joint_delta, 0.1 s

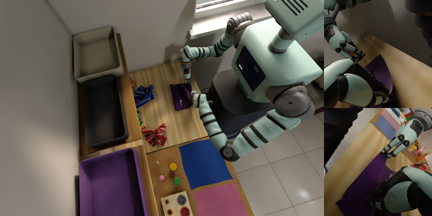R joints -3 22 2 128 97 -119 -12, 300 -213 59, 0 0 -100, 27 96 0, 0, tips 11 41 103, 19 39 105, 3 41 105. L joints 53 29 -71 111 78 -66 8, 305 -59 60, 0 -1 -100, 9 100 -1, 0, tips 12 -34 105, 18 -41 105, 3 -39 105. Torso joints 273. Base. Camera 568 332 955, -4 -40 -92, -96 25 -7

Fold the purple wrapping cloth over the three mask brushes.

R524517498498519496526500t502496501i499502500m501501500 L517504508496525495496500t504468483i496520489m502511493 B500500500
